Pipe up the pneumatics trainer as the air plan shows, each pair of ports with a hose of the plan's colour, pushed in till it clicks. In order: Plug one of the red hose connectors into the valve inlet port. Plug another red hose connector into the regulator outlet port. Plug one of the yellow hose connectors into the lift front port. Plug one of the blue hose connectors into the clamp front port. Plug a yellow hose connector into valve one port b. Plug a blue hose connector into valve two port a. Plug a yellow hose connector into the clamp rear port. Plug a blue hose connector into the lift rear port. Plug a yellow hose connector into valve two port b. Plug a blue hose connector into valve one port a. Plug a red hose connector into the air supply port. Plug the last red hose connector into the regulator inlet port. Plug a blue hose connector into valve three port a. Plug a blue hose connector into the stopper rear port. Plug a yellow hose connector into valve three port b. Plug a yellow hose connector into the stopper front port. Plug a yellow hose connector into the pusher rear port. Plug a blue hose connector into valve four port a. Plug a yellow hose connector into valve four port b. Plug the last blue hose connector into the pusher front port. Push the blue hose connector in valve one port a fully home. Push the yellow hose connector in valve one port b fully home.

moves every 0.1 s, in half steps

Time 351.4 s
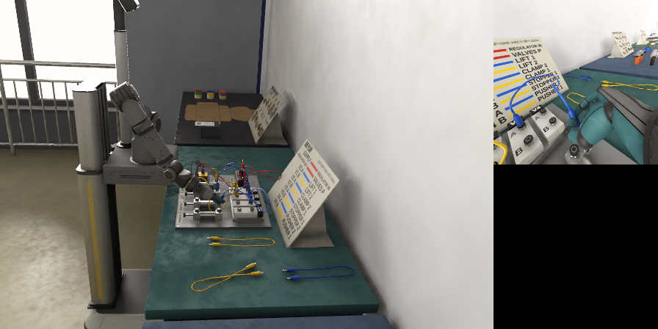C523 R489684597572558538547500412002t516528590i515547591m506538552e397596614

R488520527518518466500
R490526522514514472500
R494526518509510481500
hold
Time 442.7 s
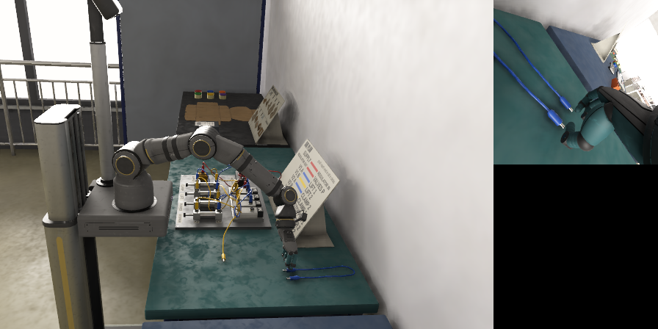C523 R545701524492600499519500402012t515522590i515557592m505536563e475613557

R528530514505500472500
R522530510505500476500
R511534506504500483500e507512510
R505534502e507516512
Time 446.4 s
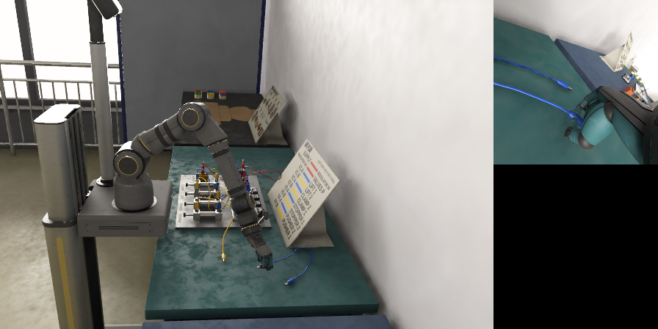C523 R526703522511599504547498412000t514530589i515547591m505537553e465594565

R440522491504480500500
R461526495504482498500
R481528497
R494526501
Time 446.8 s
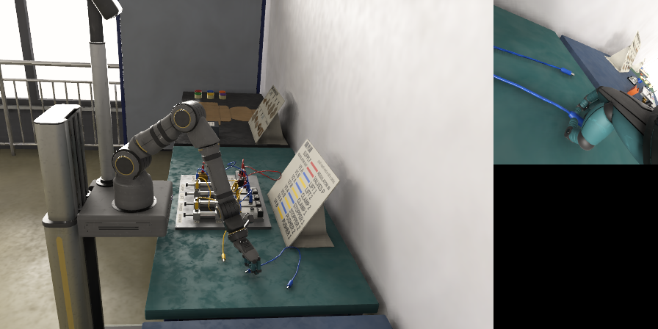C523 R517707521511599507555500416000t514530589i515547591m505537553e462592555

hold
hold
hold
hold
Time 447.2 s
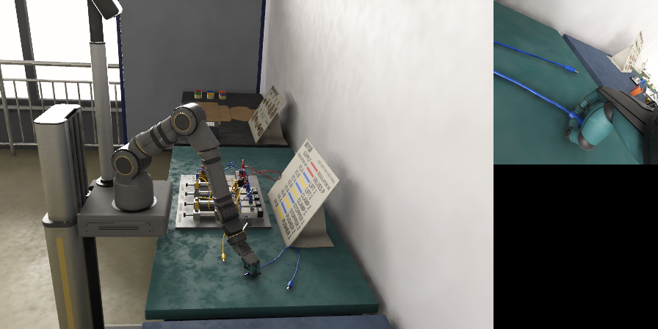C523 R517709521511599508556500417000t514530589i515547591m505537553e463593553

Rt502510496i502489493
Rt501503499i501496498
Rt500499500i499500500
Rt500499500i499501500
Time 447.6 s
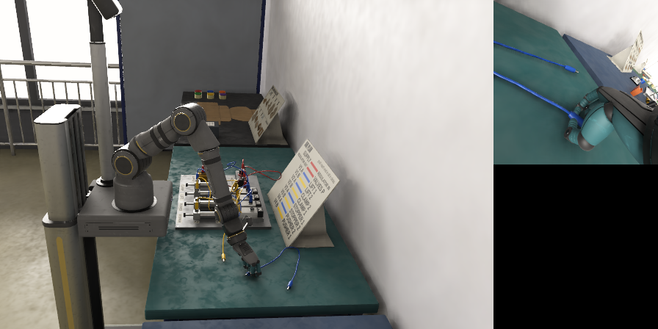C523 R517709521511599508556500417003t514528589i515549592m505537553e463593553

Rt500498500i499501500
Rt500498500i500502499
Rt500494500i499507499m500500501
Rt500492501i499509499m500499505
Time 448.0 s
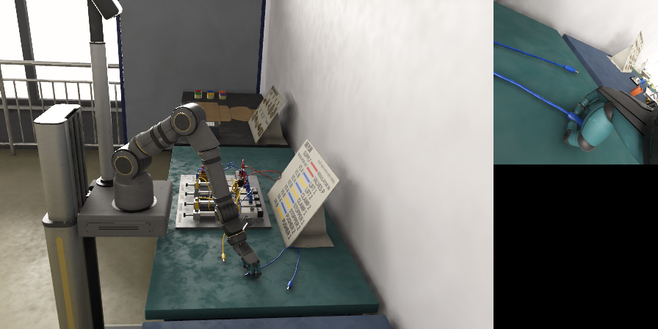C523 R517709521511599508556500417009t514524589i515553591m505537553e463593553

Rt500495501i499506500m500500505
Rt500499501m500500505
R500496500m500500505
R499480498499500503500
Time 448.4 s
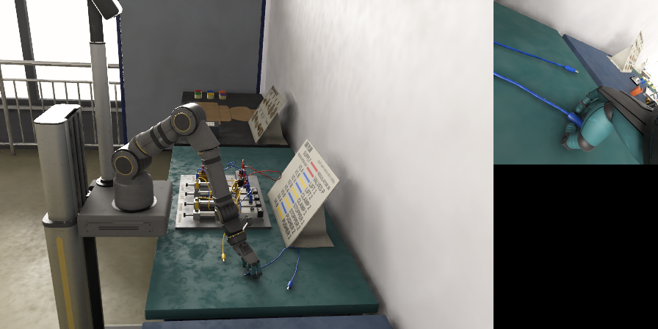C523 R517709521511599508556500417013t514521591i514558591m505537560e463593553

R499464498496500506500m500500503
R497464499491500515500
R501474502485500521500m500500501e522512628
R512480503480500524500e519512585
